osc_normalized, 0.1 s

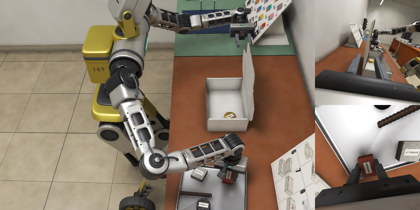R 429 -354 25, 0 0 -100, -97 24 0, 39. L 519 228 201, 1 -100 -9, -100 -1 -1, 40. Base. Camera 298 -1066 1221, -11 67 -74, 99 8 -7

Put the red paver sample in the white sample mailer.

[-0.001, 0.018, 0.082, -0.001, 0.000, 0.042, 0.48, 0.000, 0.000, 0.000, 0.000, 0.000, 0.000, 0.26, 0.000, 0.000, 0.000]
